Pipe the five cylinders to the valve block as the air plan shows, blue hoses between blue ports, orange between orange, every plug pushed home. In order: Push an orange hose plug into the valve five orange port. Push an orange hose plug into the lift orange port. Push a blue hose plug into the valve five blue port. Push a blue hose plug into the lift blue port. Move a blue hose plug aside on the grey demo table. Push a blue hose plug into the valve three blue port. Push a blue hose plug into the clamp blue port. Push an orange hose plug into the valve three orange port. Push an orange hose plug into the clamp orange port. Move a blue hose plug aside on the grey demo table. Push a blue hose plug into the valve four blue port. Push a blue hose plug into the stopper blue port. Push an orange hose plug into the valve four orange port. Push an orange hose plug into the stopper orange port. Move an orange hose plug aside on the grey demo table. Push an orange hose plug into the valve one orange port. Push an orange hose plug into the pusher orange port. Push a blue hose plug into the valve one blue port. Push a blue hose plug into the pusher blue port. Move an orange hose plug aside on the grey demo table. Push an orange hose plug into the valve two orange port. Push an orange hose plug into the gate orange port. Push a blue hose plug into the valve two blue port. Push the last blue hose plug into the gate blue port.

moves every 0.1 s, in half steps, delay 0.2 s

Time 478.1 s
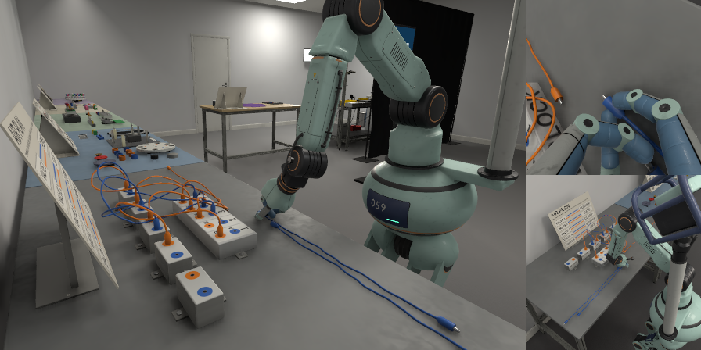C517 R505595461459574553546567441018t500529602i511501644m489501643e554466444

Rt500500499i481494487m520494487
Ri480494487
Rt500500501
Rt500500501i481497488m520498488
Rm519499489
Ri480497488m519499490
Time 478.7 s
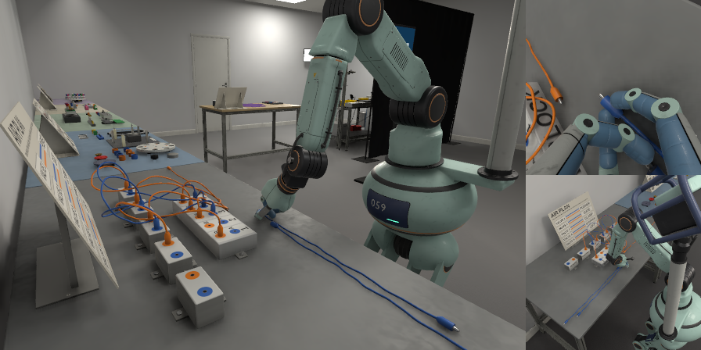C517 R505595461459574553546567441018t500529602i511499643m489497642e554466444

hold
hold
hold
R500474500
R498444501496502499500
R497420503474510493500
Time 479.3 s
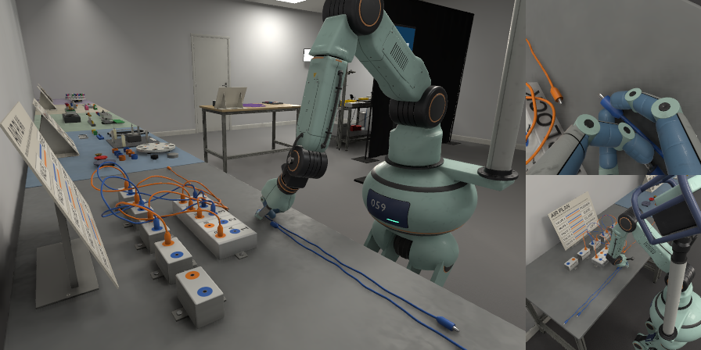C517 R505594461459574553546567441018t500529602i511499642m489498642e554466444

R495414508452520486500
R485428518448520485500
R475446524451518488500
R469458526455518489500
R469462509455520489500
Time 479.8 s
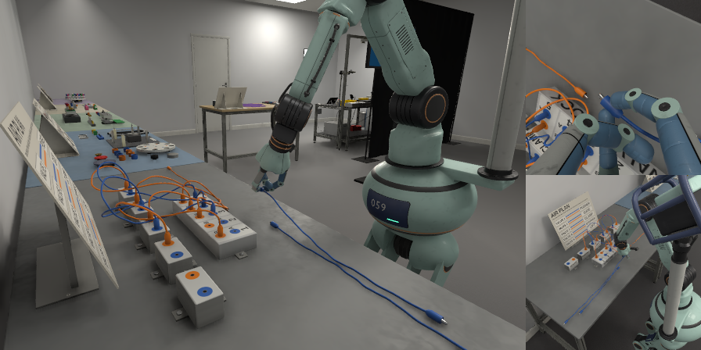C517 R504576463471591530541540418018t500529602i511499642m489497642e565447460

R473468480453518489500
R477472461453518487500
R481472449446520486500
R485470435436524483500
R485468425427528480500
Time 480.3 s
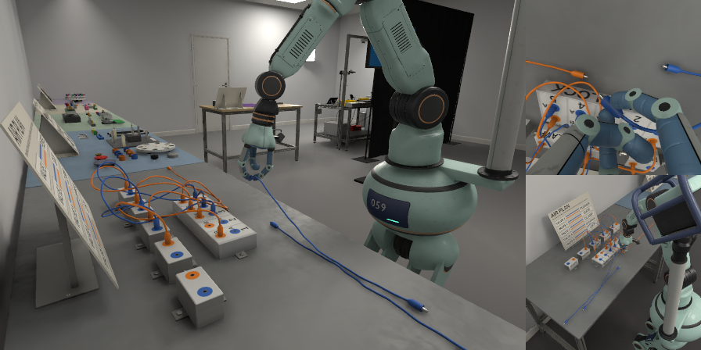C517 R497567459483598492527497404018t500529602i511499642m489497642e567442472

R486470420424528479500
R487476418422528480500
R488482410420528480500
R488504410434524484500
R489536417463512492500
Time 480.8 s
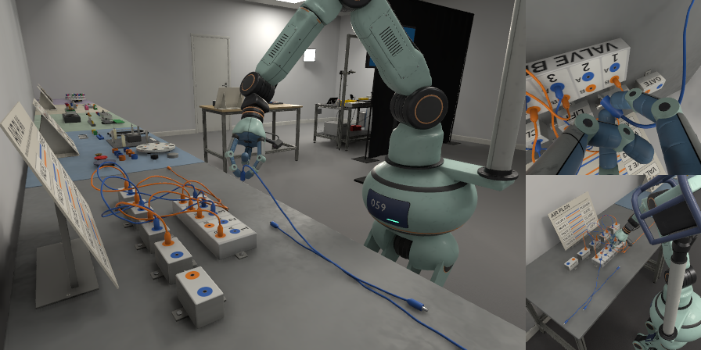C517 R493558436488575435497434425018t500529602i511499642m489497642e561446477

R492560433484504497500
R499574458
R503574478
R502562489
R503542490
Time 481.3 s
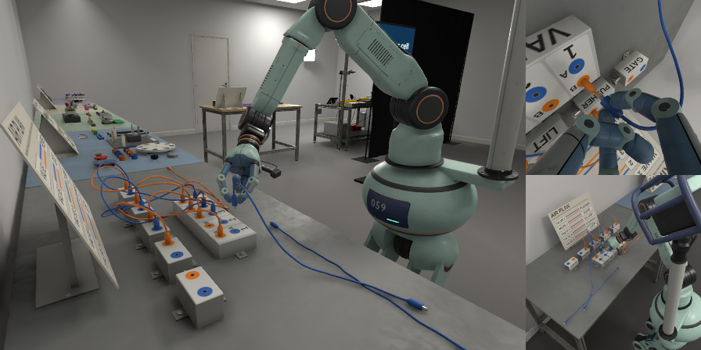C517 R489570419484558420488419443018t500529602i511499642m489497642e548459473

R502520495
hold
hold
hold
hold
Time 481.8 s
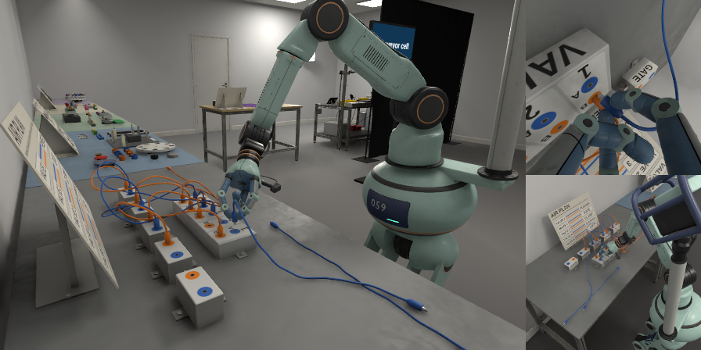C517 R489577418484558420488419443018t500529602i511499642m489497642e543465471

hold
hold
R502510499498498501500
R502518499499498503500
R501514502499498503500
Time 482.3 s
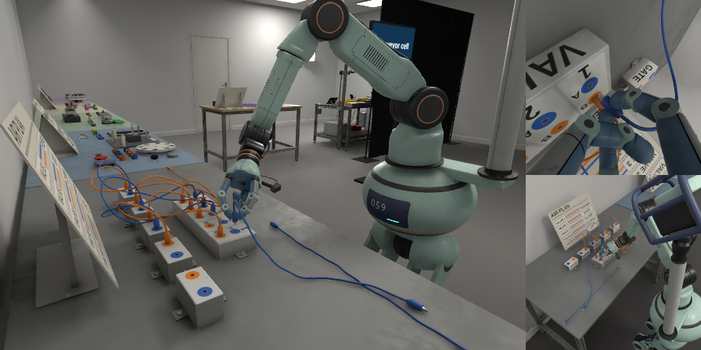C517 R489577418485558420488418443018t500529602i511499642m489497642e543465471

hold
hold
hold
hold
R499506498
R499510498
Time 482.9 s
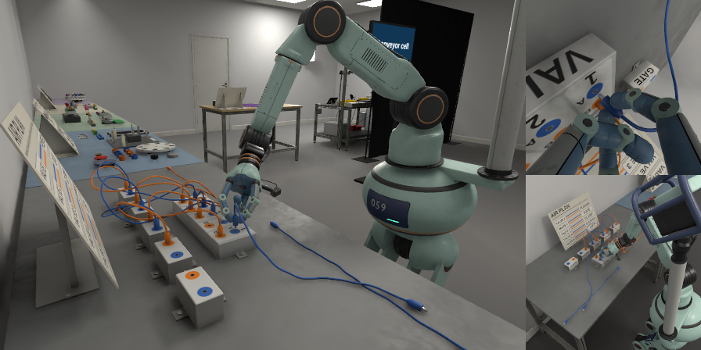C517 R490579418485557419490418444018t500529602i511499642m489497642e541467472

R500512500
R500512500
R500508500
hold
R500504500
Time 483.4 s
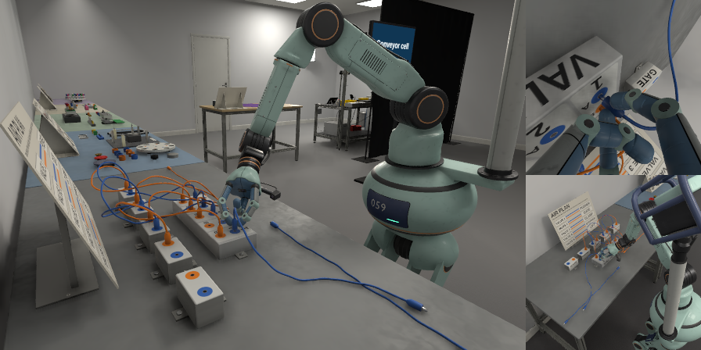C517 R489582418485557419490418444017t500529602i511499642m490498642e540469471

hold
hold
R500508500
R501512502
R501514502
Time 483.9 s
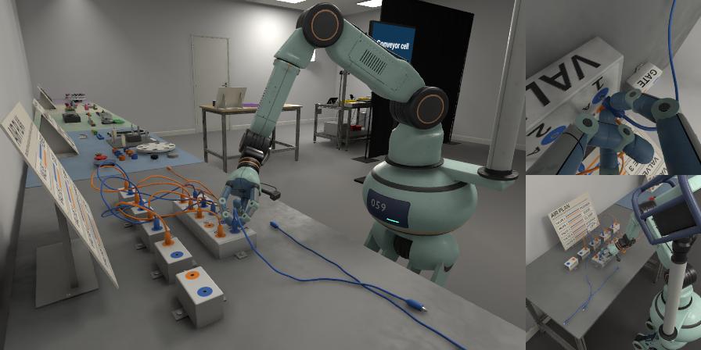C517 R489582418485557419490418444017t500529602i511499642m490498642e540469471

R502514499
R502514499
hold
R501506497
R501500496
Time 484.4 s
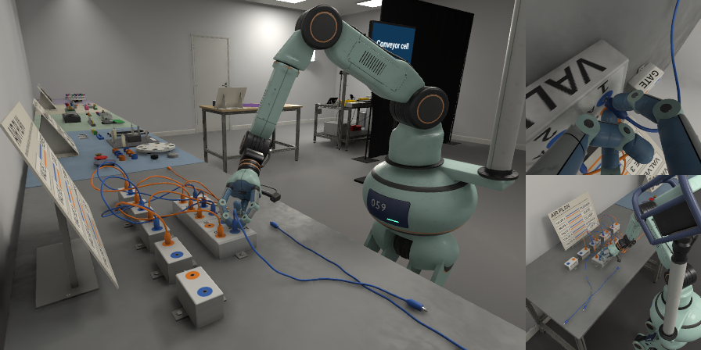C517 R489583418484557419491418444017t500529602i511502643m490501642e539471472

R501500496
hold
hold
hold
Ri510506499m489506500
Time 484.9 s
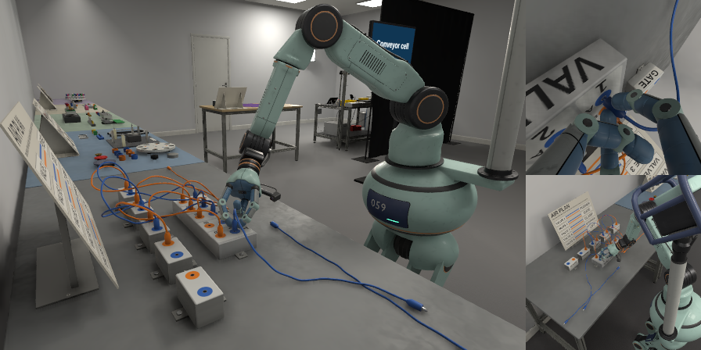C517 R489583418485557419490418444017t500529603i511500642m490499642e540470471

Rm490506499
Rt500500499i510506498m490506498
R500500500i506505501m493506501
Ri499503504m500504505
Rt500500501i494501504m506501504
Ri494500503m506500503
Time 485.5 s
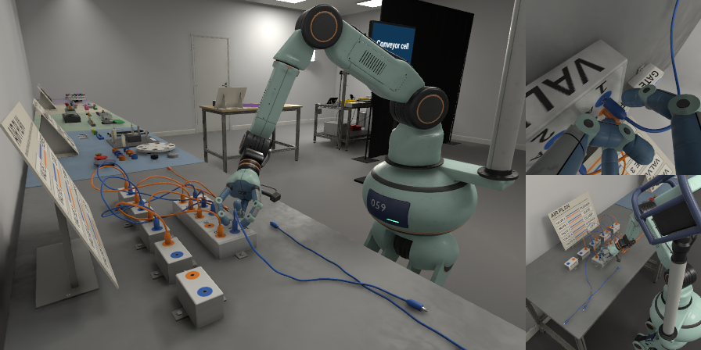C517 R489583418485557419490418444033t500529602i521508641m479507641e540470471

Ri496500502m504500502
hold
hold
hold
R501488504m501500500
R501478508
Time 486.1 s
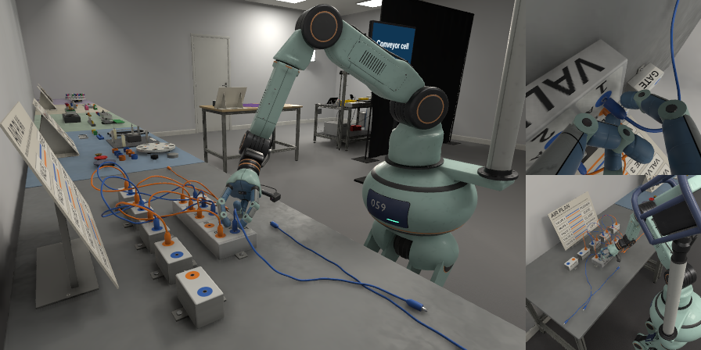C517 R489583418485557419490418444027t500529603i515509646m484508647e540470471

R501482508
hold
hold
hold
Ri490494499m510495499
Ri480488487m520489487
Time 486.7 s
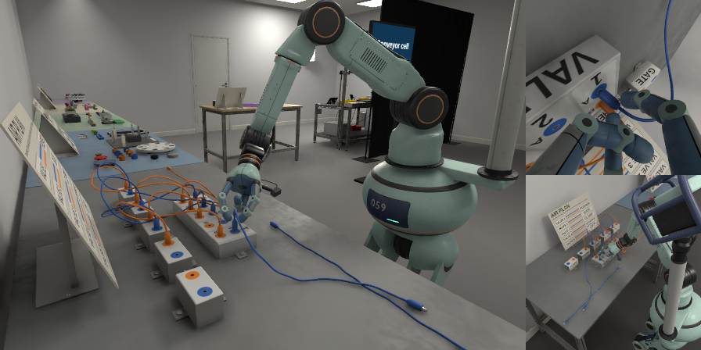C517 R490580419485557419490418444026t500529603i515509646m485508646e541468472

Ri480489487m520489487
Ri480490486m519489486
Ri479493485m521493485
Ri479495485m521494485
hold
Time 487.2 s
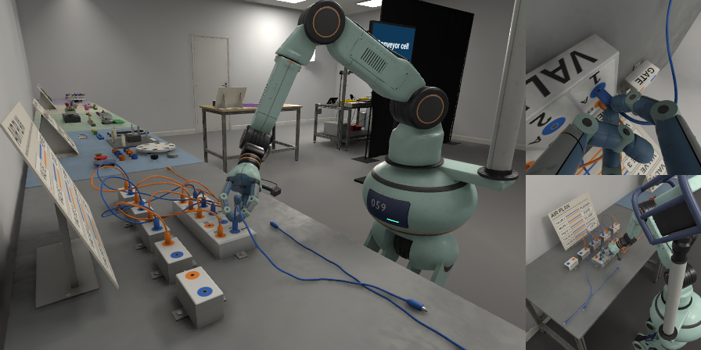C517 R490579419485557419490418444014t500529603i508501643m492501643e541468472

hold
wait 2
R499504498
R499506496
R499514496
R500522500
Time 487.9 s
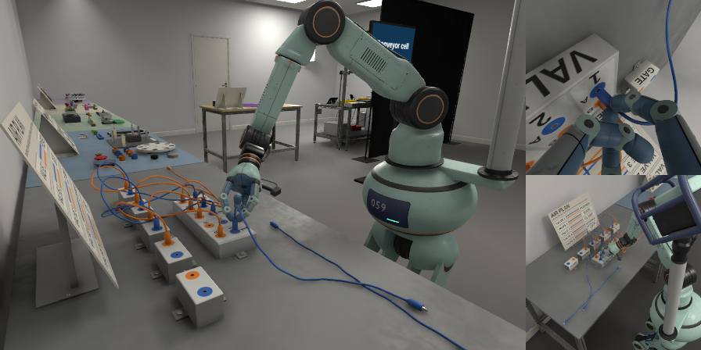C517 R490579419485557419490418444014t500529603i508501643m492501643e541468472

R501526502
R501528502
R500524500
hold
R501512496
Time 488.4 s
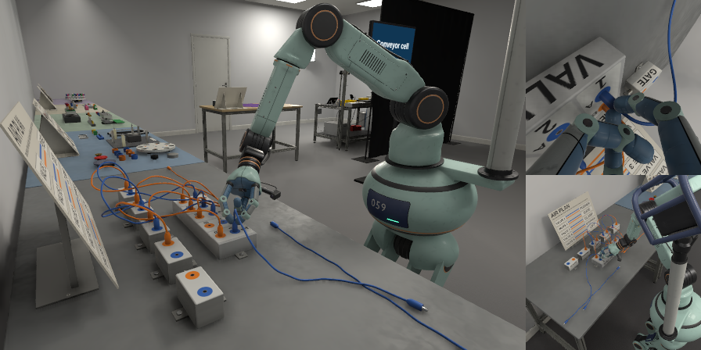C517 R490582419485556419491417445016t500529603i508505643m492505643e540470472

R500502494504500499500t500500499
R500502494
Ri479492485m521491485
Ri479494486m521493486
Rt500500501
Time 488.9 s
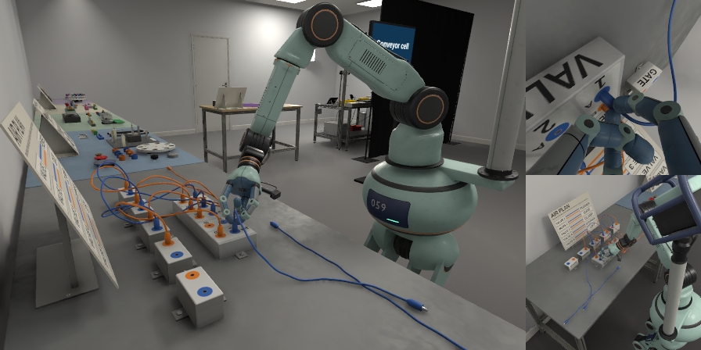C517 R490581419485557419491418444015t500529602i508504642m492504643e540469472

Ri497501497m504500496
Ri510505499m490505499
hold
Ri510504498m490504498
Ri506504503m495503502
